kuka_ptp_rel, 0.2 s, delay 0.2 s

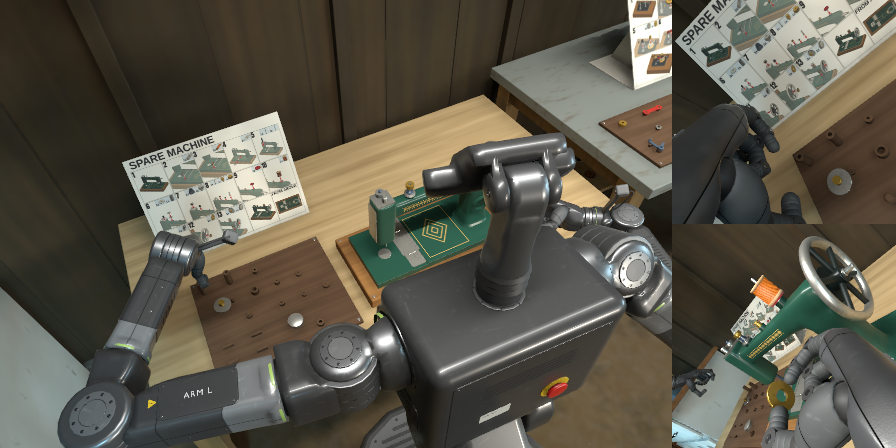R joints -31 37 32 112 134 -67 4, 284 -294 185, -6 100 0, 100 6 0, 14, tips 17 27 106, 17 66 108, 7 45 62, -10 43 56, -22 41 51. L joints 89 85 -89 114 69 -56 35, 453 403 182, 0 0 -100, -100 1 0, 27, tips 16 -18 106, 16 -76 107, 6 -43 74, -10 -40 66, -21 -39 60. Torso joints 280. Base. Camera -276 295 1036, 64 -18 -75, -36 -93 -8

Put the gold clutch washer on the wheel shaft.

R: PTP_REL {A1 1.02, A2 1.07, A3 0.76, A4 -2.64, A5 0.95, A6 -1.79, A7 -0.17}
R: GRIP(0.0)
L: GRIP(26.5)
